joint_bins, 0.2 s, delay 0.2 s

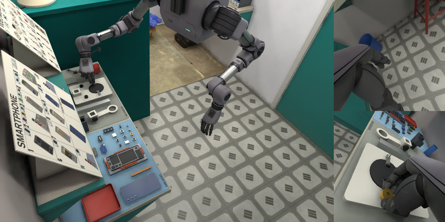R joints -4 40 100 69 -72 -56, 409 -384 896, -1 0 -100, 52 86 -1, 17, tips 14 31 124, 22 64 125, 5 63 125, -11 40 61, -27 37 56. L joints -57 7 126 0 -51 0, 82 305 826, -33 10 -94, -94 8 34, 96, tips 15 12 123, 26 -105 124, 5 -106 125, -16 -106 122, -40 -102 103. Torso joints 569. Base. Camera 900 721 1857, -50 -46 -73, -72 69 5

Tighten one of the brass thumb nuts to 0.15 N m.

118 102 140 47 134 221 7 128 128 128 128 128 128 128 128 128 128 128 127 128 128 127 128 128 128 128 128 128 255 128 128 128 128 128 128 128 128 128 128 128 128 128 128 128 128 128 128 128
